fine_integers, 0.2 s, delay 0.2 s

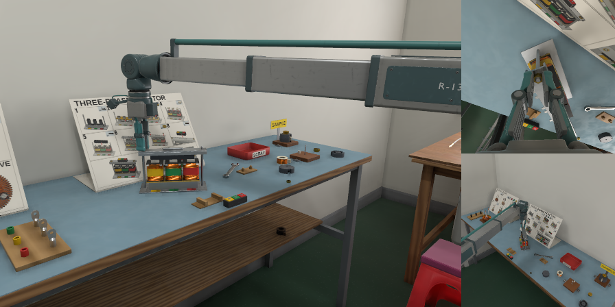R 944 285 140, 0 0 -100, 56 -83 0, 12. Base. Camera 43 772 384, 70 -66 -26, -68 -73 1
94396,28491,14034,30012,9183,-26,1209,0,0,0

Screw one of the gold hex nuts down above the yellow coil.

94409,28616,14143,30293,8215,-16,2709,-19,4,-1
